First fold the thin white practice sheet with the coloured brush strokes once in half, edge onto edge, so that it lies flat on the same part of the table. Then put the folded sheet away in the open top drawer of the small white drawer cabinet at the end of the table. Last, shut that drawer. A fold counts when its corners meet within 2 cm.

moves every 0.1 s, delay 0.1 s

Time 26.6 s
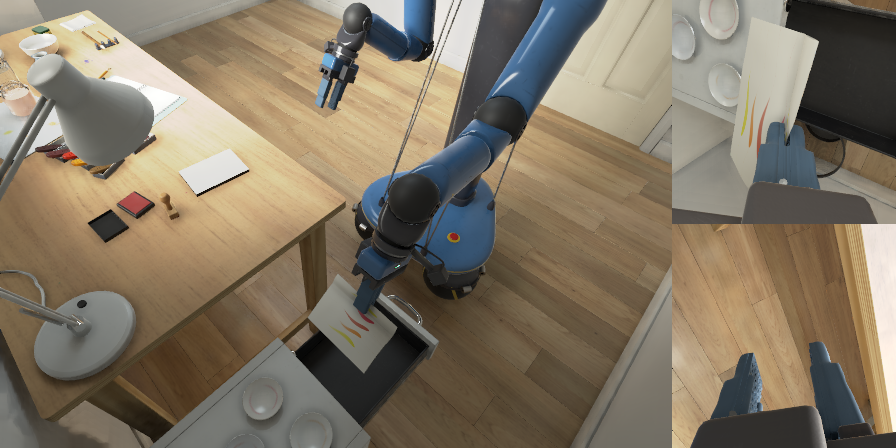C551 R492658488464587466429450449038e564646556 L513660334471591470564542564002e581616412

R500521500e501519501 L500521499e500520500
R500525500e503519503 L500526500e501521501
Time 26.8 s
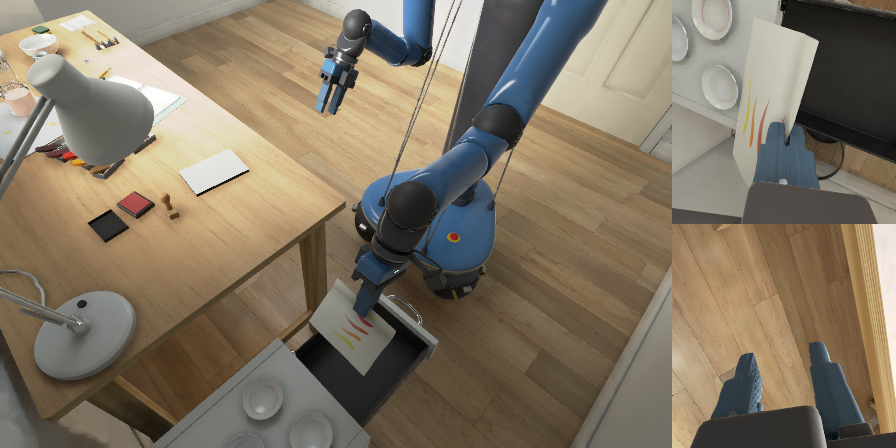C551 R492662488464587466429451449038e565650556 L513665334471591470564542564002e581620412

R500522500e502519502 L500523501e501521501
R500519500e500519500 L500519501e500520500
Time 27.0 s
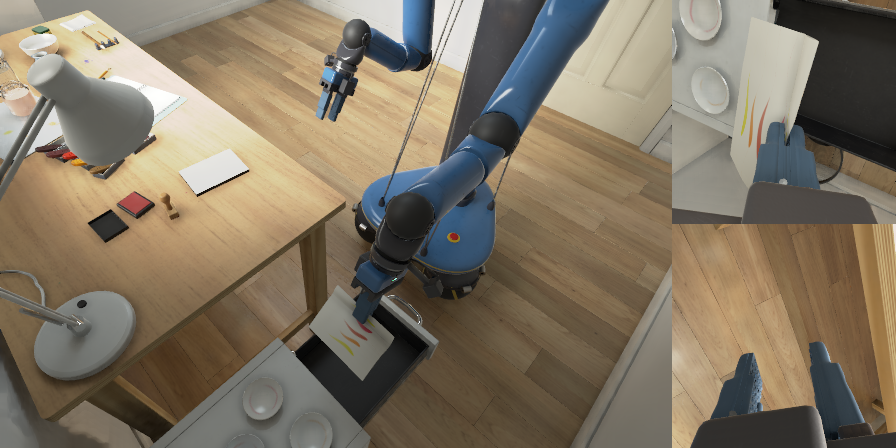C551 R492668488464587466429450449038e565655556 L513670334470591470564542564002e581625412

R500519500e500519500 L500518500e500520500
R500520500e500519501 L500519500e500520500
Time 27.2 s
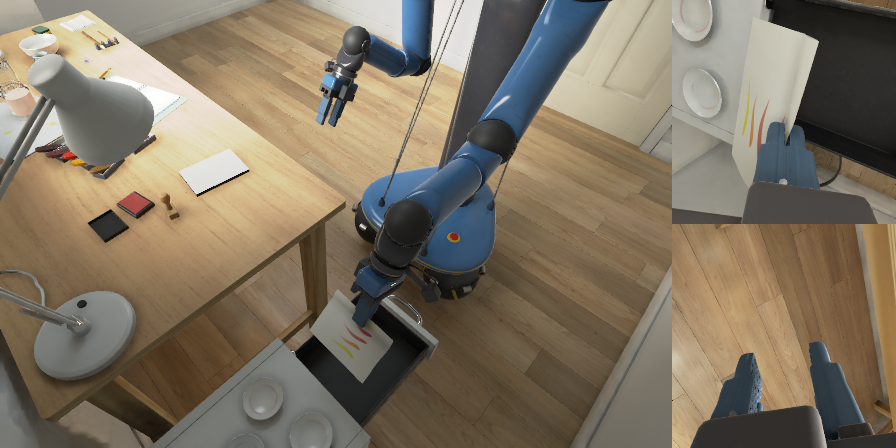C551 R492672488464587466429450449038e565659556 L513674334470591470564542564002e581629412

R501519500e500520500 L500519500e500520500
R501519500e500520500 L500519500e500520500
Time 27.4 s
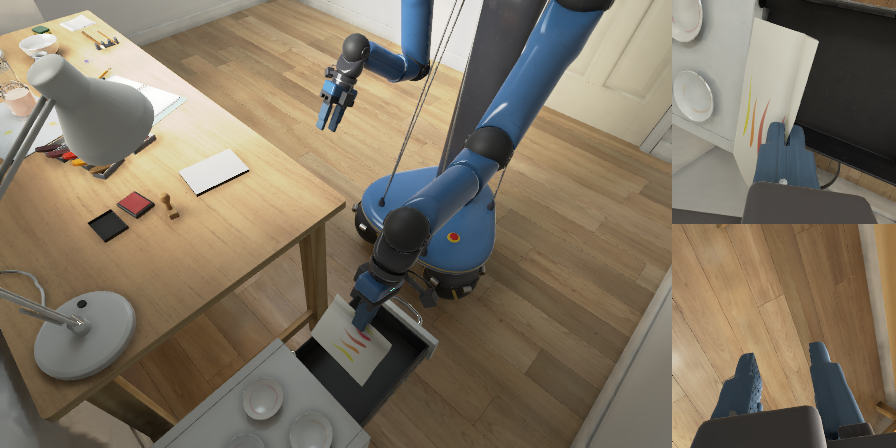C551 R492677488464587466429450449038e565663556 L513679334471591470564542564002e581634412

R500520501e500520500 L500520500e500520500
R500519501e500520500 L500519500e500520500
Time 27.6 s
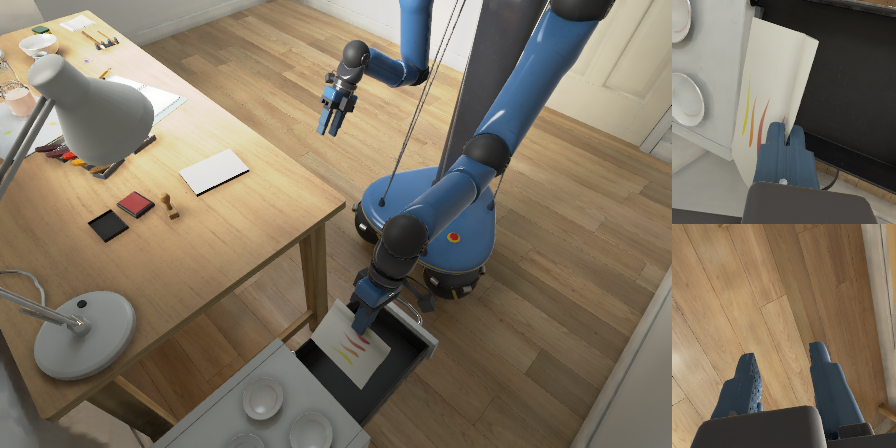C551 R492681488464587466429450449038e565668556 L513684334471591470564542564002e581638412

R500519500e500520500 L500519500e501520500
R500519500e500520500 L500520500e501520500
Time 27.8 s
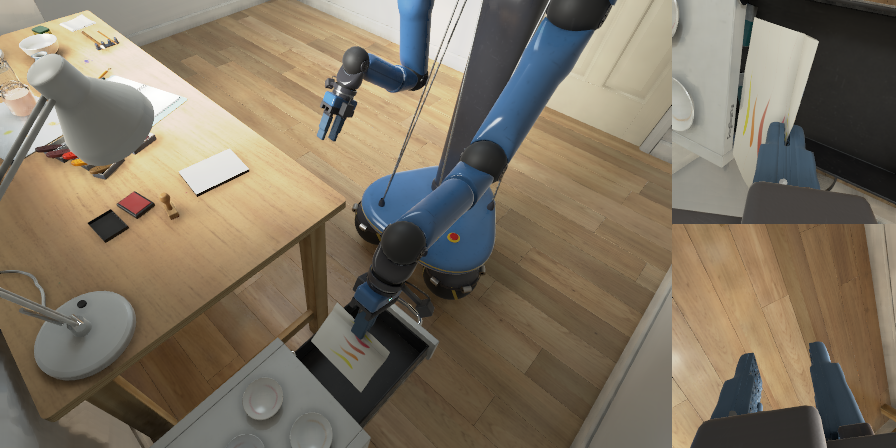C551 R492686488464587466429450449038e565672556 L513688334470591470564542564002e581643412

R500520500e500520500 L501520500e501521500
R500519500e500520500 L501519500e501520500
